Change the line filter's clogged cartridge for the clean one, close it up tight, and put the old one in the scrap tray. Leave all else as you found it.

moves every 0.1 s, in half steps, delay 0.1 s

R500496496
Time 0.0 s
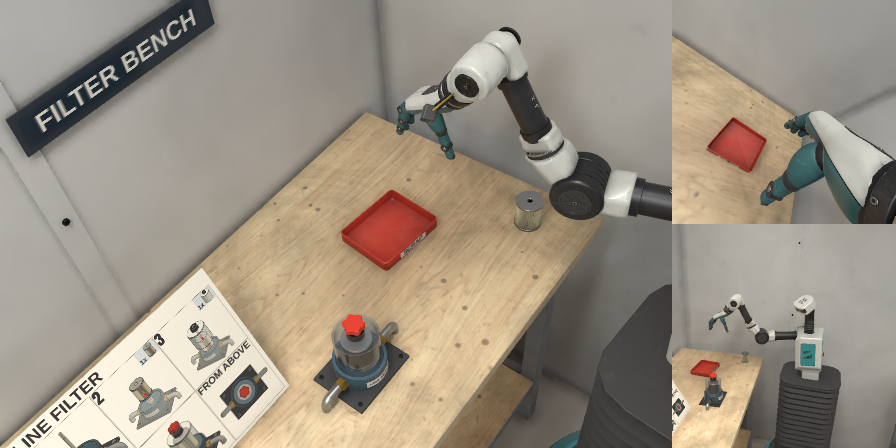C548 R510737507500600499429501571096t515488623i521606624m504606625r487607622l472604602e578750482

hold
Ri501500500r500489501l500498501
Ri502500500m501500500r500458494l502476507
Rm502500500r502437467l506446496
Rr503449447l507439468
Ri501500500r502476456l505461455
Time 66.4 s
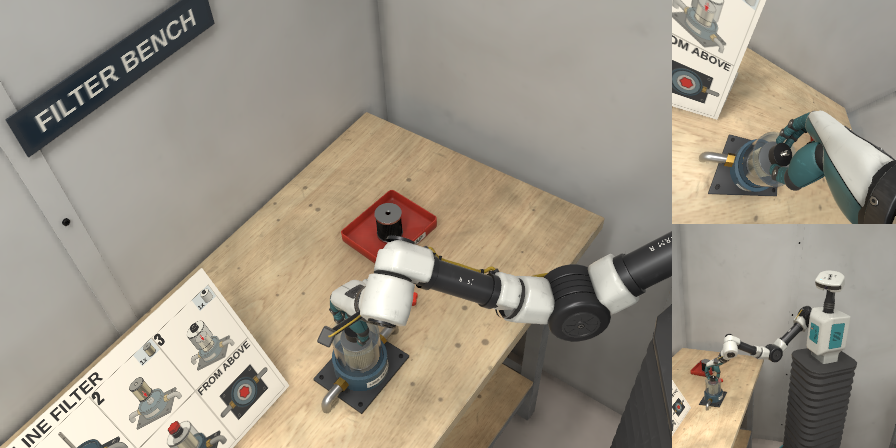C548 R471776431501600500446501584035t516521624i524570626m507572625r490542556l478542551e562752420

R502424506t500491500i500511500m500510500r500497503l501497503
R503418518t499491500i499511500m500510500r500499505l501498505
R497438544500504500500
R494472568500510500500r500500503l500500503
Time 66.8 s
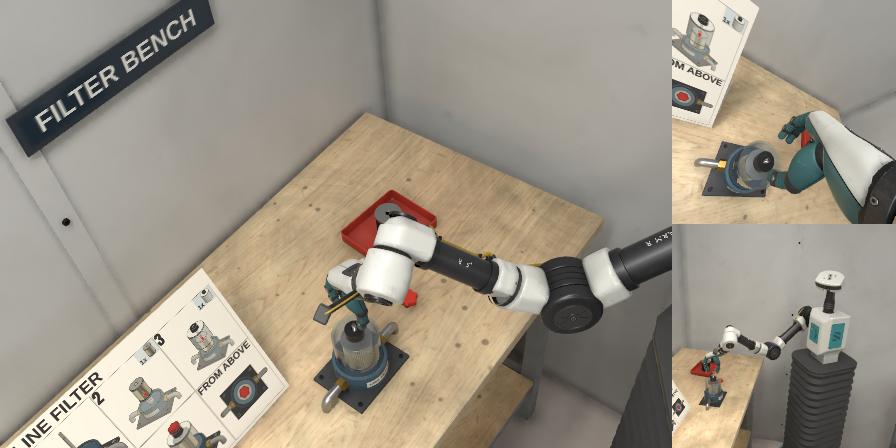C548 R471762435500600500447500585057t515511624i524582626m507583625r490540562l479539556e559747424

R493512586500520500500r500500502l500500503
R498538590500528500500r500500502l500500502
R517552585500532500500r500500502l500500502
R535556576500528500500r500500502
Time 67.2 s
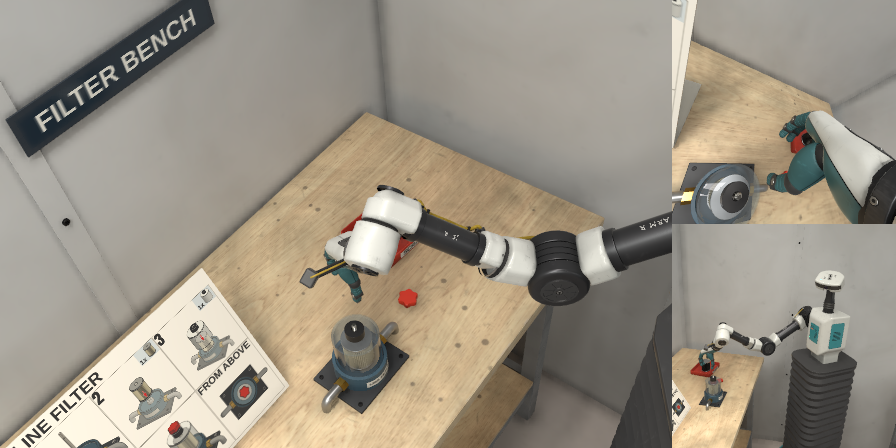C548 R470769454501600499463501593059t515509624i524583626m507584625r490540564l479539559e558746435

R562558562502520500500r500500502
R583560551502512500500
R590562536500512500500
R587570525500516500500
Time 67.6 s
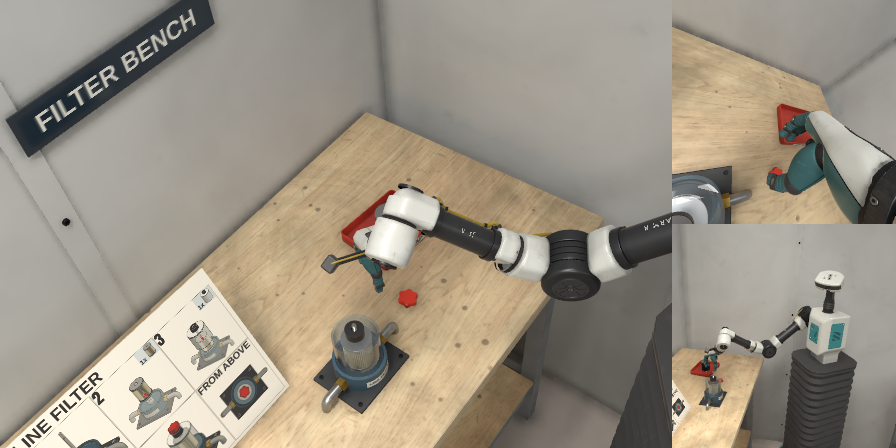C548 R485782465500600499474501596059t515509624i524584626m507584625r490540566l478539559e570759442

R571582516500516500500
R551588513500514500500
R528574508500510498500
R512554503500506498500
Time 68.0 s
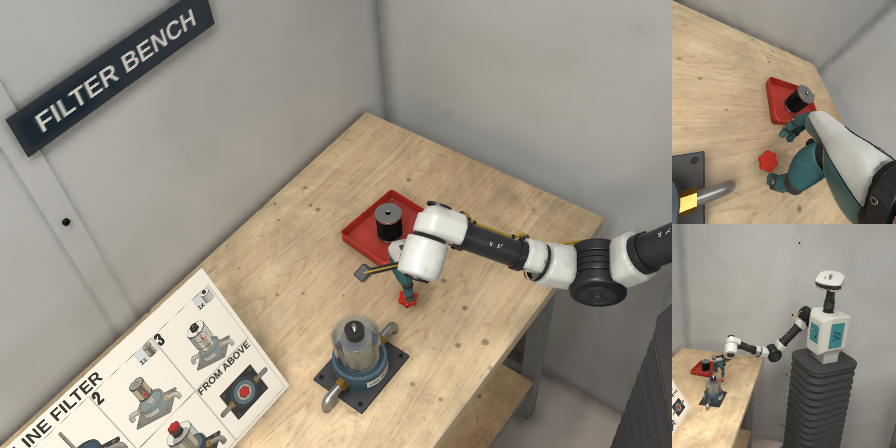C548 R496799469500600499483501599059t515509624i524584626m507584625r490540566l478539559e580767444

R504528498
hold
hold
hold
R500508494
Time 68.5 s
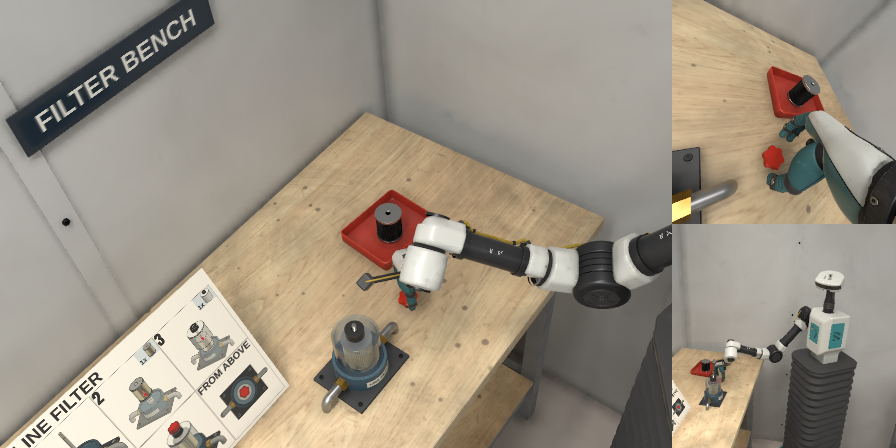C548 R496803469501600499484501599059t515509624i524584626m507584625r490540566l478539559e581768444

R498520492
R498524494
R500520496502500502500t500506500i500494500m500494500
R502510498t500512500i500488500m500488500
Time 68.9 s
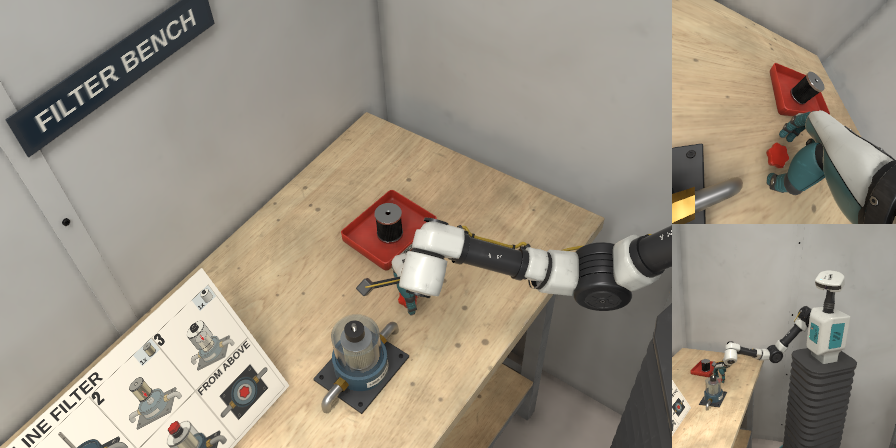C548 R496807468501600499484501599059t515510624i524583626m507584625r490540566l478539559e581769443

R502502498t500512500i500488500m500488500
Rt500511500i500487500m500487500
Rt500510500m500488500
Rt500499500i500499500m500499500
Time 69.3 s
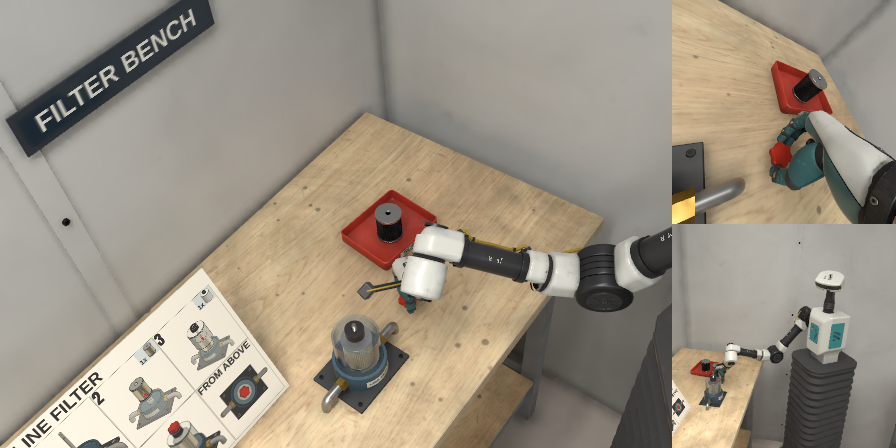C548 R496808468500600500484500599035t515520625i524570626m507571626r490540566l478539559e582769443

Rt501514497i499495498m499495497r500500499l501500499
Rt503528491i498488496m499489494r500500497l501500497
R502498498t504537486i498483494m499483492
R502494498t504535487r500500497
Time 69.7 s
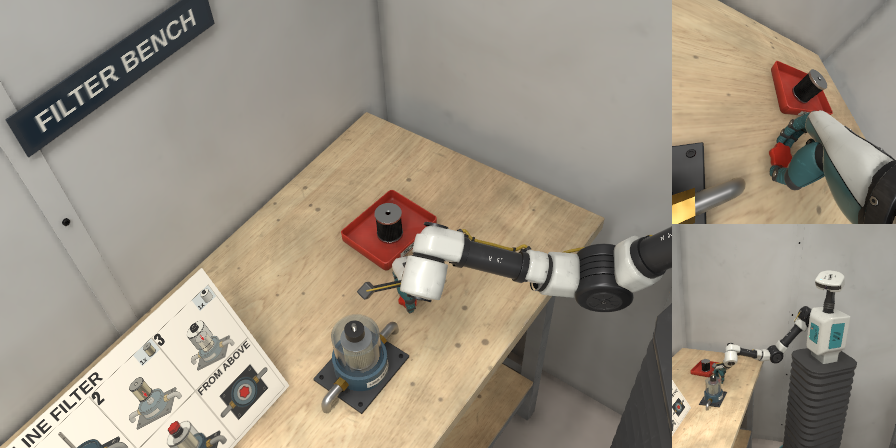C548 R496808468500600500484500599032t515522624i524569625m506570625r490540564l479539558e582769443

R502478496t503536487i498480494m499480493r500500497l500500497
R500456496
R488430495500498500500r500500497
R476414493500496500500r500501497l501501498
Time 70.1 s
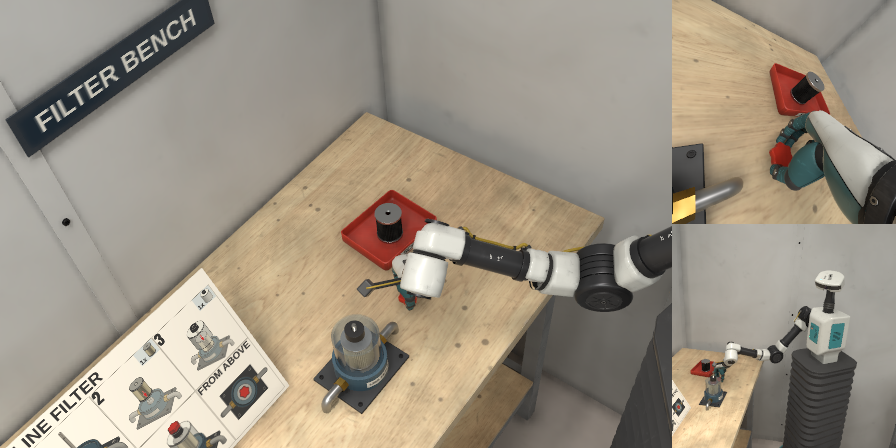C548 R496803468500600500484500599031t515522624i524568625m506570626r490540561l479539555e580768443

R457408485500492500500
R441416480500490500500
R426424473500492500500r500501498l500501498
R420434469
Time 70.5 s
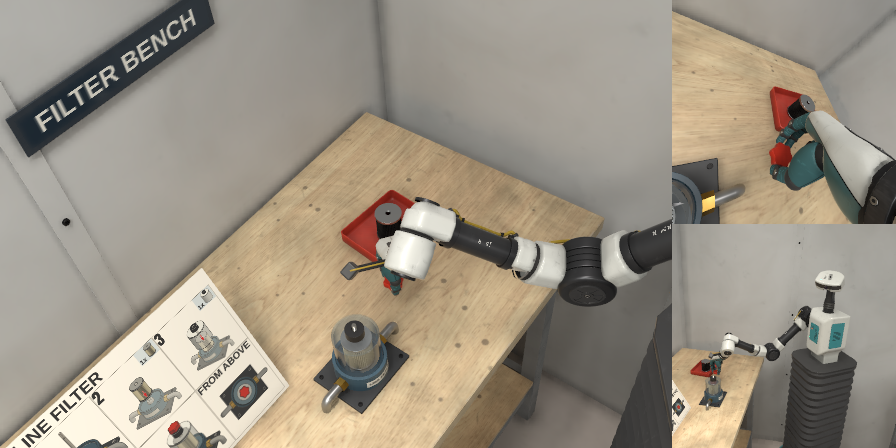C548 R485786465500600500479500598031t515522624i524568625m506570626r490541559l479540553e568758441

R425434453500496500500
R440434440500492500500r500501499l499501499
R463436426500482500500
R481440417500474502500
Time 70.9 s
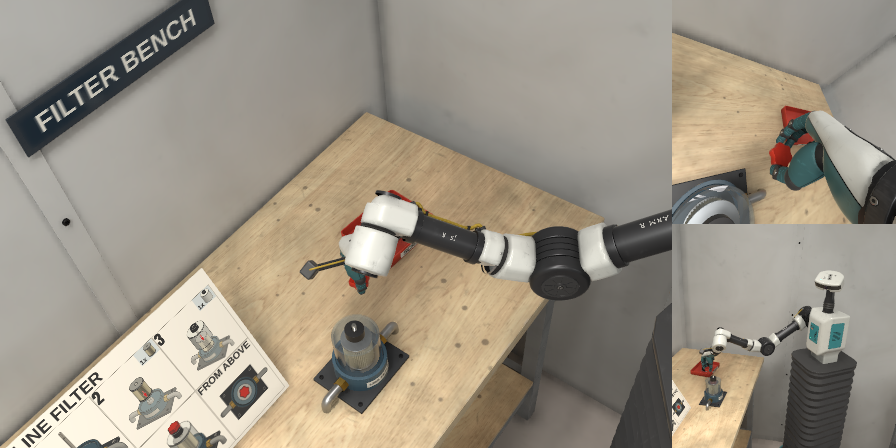C548 R471773455501600499474501597031t515522624i524568625m506570626r490542557l478541551e557744433

R497448416500470502500
R505458420500468502500r499501499
R507478424500472500500
R506496432500478500500
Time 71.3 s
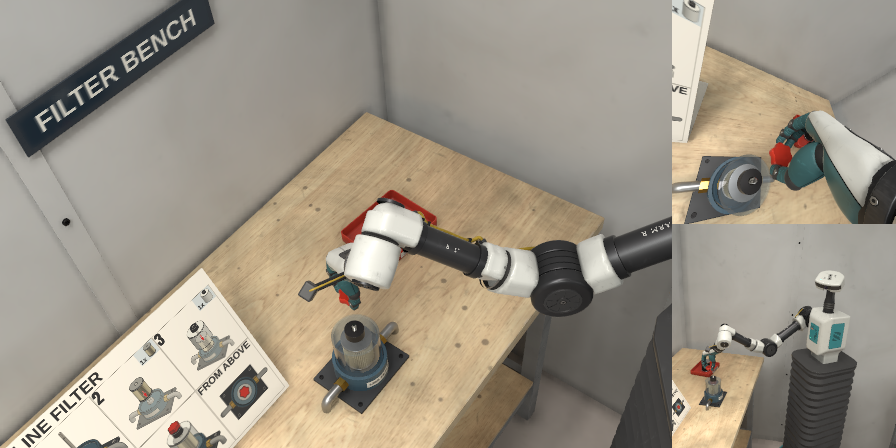C548 R470764439500600499454501589031t515522624i524568625m506570626r490543556l478542551e558746424

R505514454500486500500
R503520478500492500500
R504516492500496500500
hold
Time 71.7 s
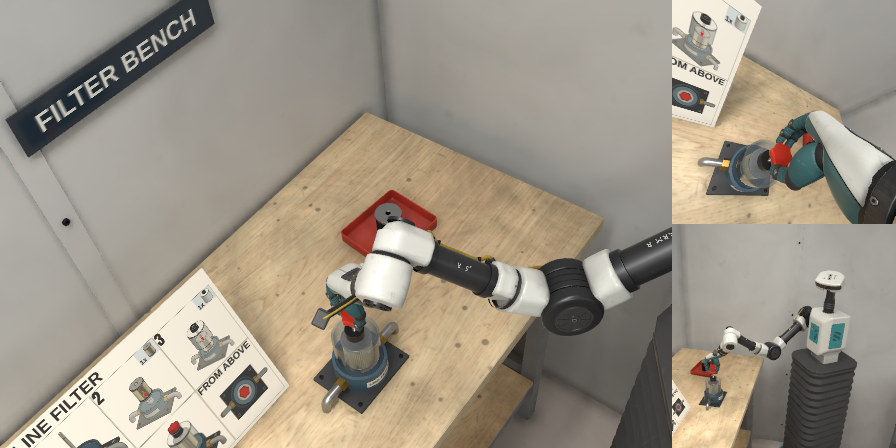C548 R471767431500600499446501584031t515522624i524568625m506570626r490543556l478542551e560749421

hold
hold
hold
R502498496
R502502494
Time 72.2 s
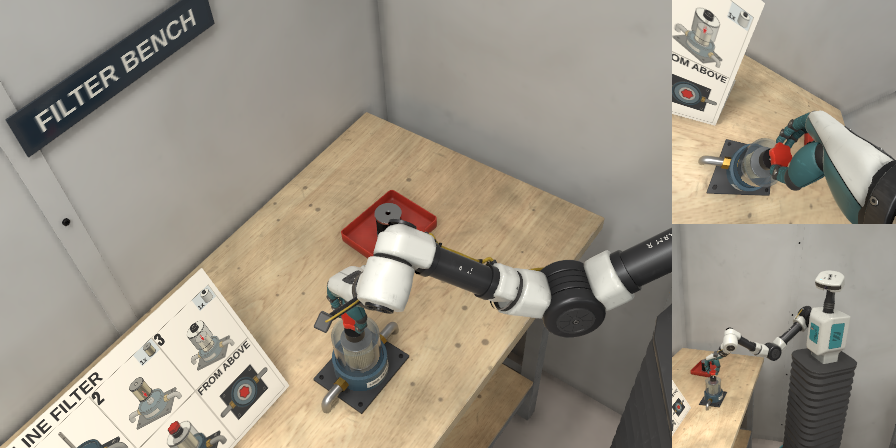C548 R471768431500600499446501584031t515522624i524568625m506570626r490543556l478542551e560750420

R502506496
R502508496
R502508498
R502508498t502536486m500481492
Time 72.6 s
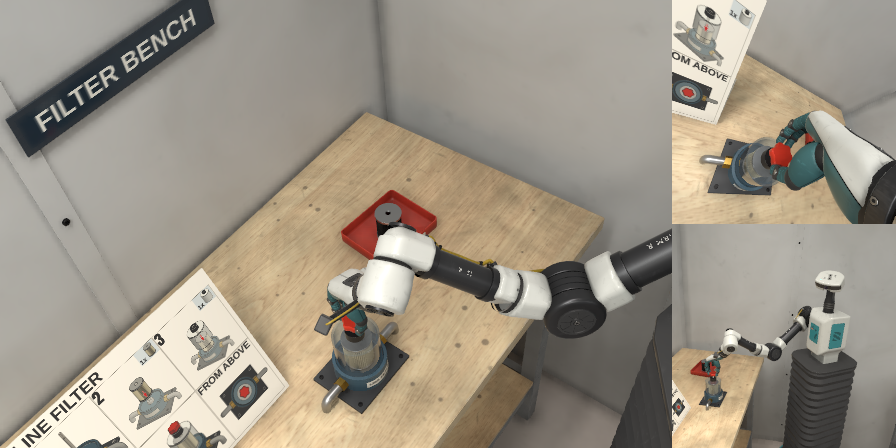C548 R471769430500600499446501584031t515522624i524568625m506570626r490543556l478542551e561750420

R502510498
R502508498
R502502496
hold
